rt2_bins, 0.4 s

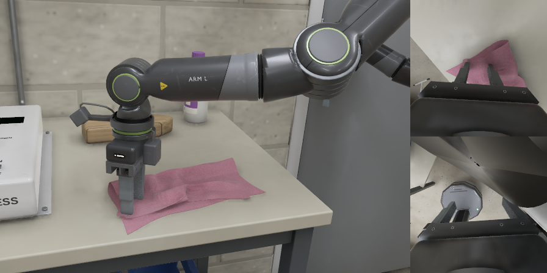R 325 -234 855, 0 0 -100, 0 -100 0, 110. L 503 581 834, 0 1 -100, 26 -96 -1, 42. Camera 129 1100 1207, 40 -84 -37, -89 -44 6

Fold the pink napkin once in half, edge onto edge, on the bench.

0 128 128 128 128 128 128 0 125 141 128 128 129 129 60
